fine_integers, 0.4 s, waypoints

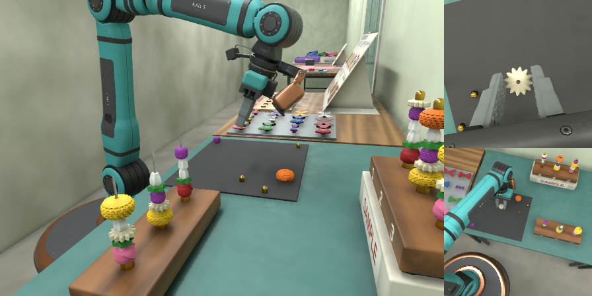R 517 -250 123, -37 7 -93, 16 99 1, 30. Camera 582 -982 301, -15 93 -32, 99 15 -4
51745,-25000,12268,-2235,-27514,-519,3004

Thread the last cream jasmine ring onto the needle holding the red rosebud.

48872,-36713,16250,-2221,-27491,-395,2746
